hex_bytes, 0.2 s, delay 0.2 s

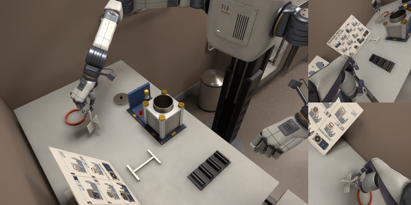R -294 658 609, -2 100 -2, -65 -3 -76, 4, tips 16 34 124, 16 59 125, 7 45 64, -10 41 57, -22 41 52. L 315 580 359, 0 100 0, 97 0 25, 20, tips 17 -23 106, 17 -72 108, 6 -44 74, -10 -40 66, -22 -39 59. Base. Camera 1678, -2 71 70, 100 3 0

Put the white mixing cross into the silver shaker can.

8437C26F47EB8107ACFFF8008008008008008008008008007FD81A7F0800800800800800800800800800CB1800800800800800800800800800800800800800800800800800800
